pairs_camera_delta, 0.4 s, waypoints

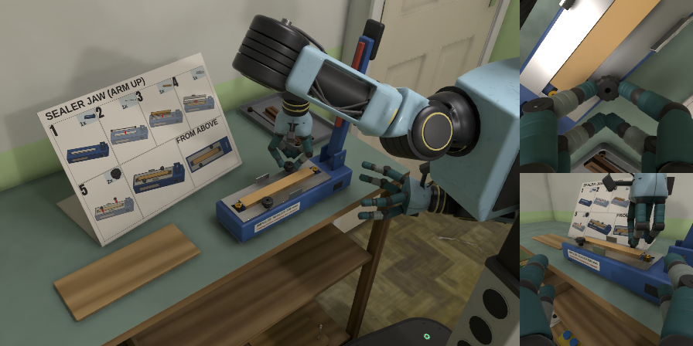R 233 37 1048, -98 -13 13, 18 -60 77, 112, tips 19 -66 131, 19 66 131, -19 66 131, -19 -66 131. L 73 -34 1138, -4 79 61, -99 -13 10, 18, tips 19 18 131, 19 -16 130, -19 -6 127, -19 5 127. Base. Camera 757, 4 -79 -62

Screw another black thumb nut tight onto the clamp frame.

R: position x=+0 y=+0 z=+0 rotation rx=+0.1 ry=+0.0 rz=+0.0 thumb thumb_x=+0 thumb_y=+0 thumb_z=+0 index index_x=+0 index_y=+0 index_z=+0 middle middle_x=+0 middle_y=+0 middle_z=+0 ring ring_x=+0 ring_y=+0 ring_z=+0 | L: position x=+10 y=+4 z=-3 rotation rx=-1.4 ry=+27.2 rz=+21.2 grip=-14 thumb thumb_x=+0 thumb_y=-15 thumb_z=-5 index index_x=+0 index_y=+22 index_z=-10 middle middle_x=+0 middle_y=+11 middle_z=-5 ring ring_x=+0 ring_y=-11 ring_z=-5 | base forward=+0 left=+0 turn_left=+0.0
